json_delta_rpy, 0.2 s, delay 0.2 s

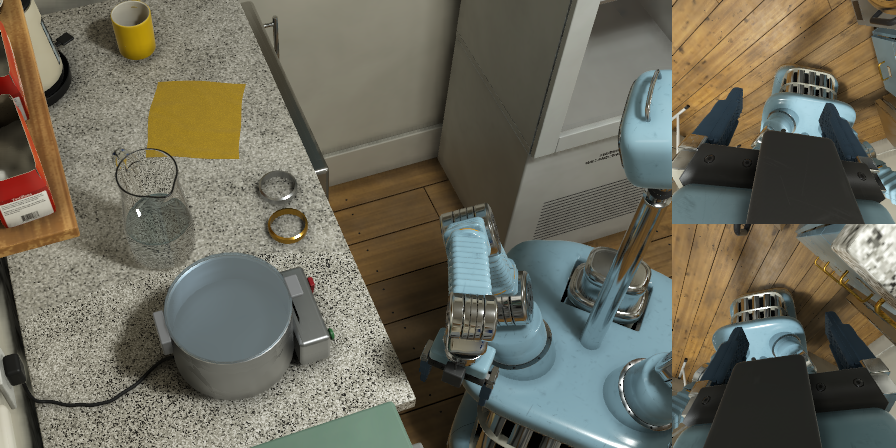R 424 -203 853, 0 0 -100, 0 -100 0, 94. L 425 203 852, 0 0 -100, 0 -100 0, 94. Camera 1184 -88 2334, -53 -24 -81, -43 91 1

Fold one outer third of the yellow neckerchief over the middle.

{"right": {"position": {"x": 0.8, "y": -0.4, "z": 20.3}}, "left": {"position": {"x": 0.9, "y": -0.3, "z": 20.4}}}
